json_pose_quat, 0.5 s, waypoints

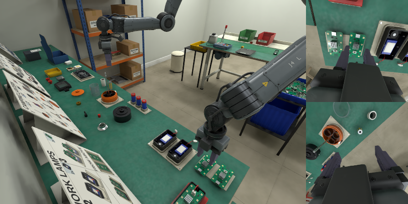R 530 -182 210, 0 0 -100, 0 -100 0, 94. L 179 484 67, 0 0 -100, 51 -86 0, 40. Base. Camera 440 815 575, -15 -81 -57, -98 18 0
{"right": {"position": [0.530, -0.182, 0.210], "rotation": [0.000, -1.000, 0.000, 0.000], "gripper": 0.094}, "left": {"position": [0.179, 0.484, 0.067], "rotation": [0.000, -0.964, -0.267, -0.001], "gripper": 0.040}, "base": [0.000, 0.000, 0.000]}

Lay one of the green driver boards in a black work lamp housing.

{"left": {"position": [0.177, 0.485, 0.029], "rotation": [0.001, -0.965, -0.263, -0.001]}}
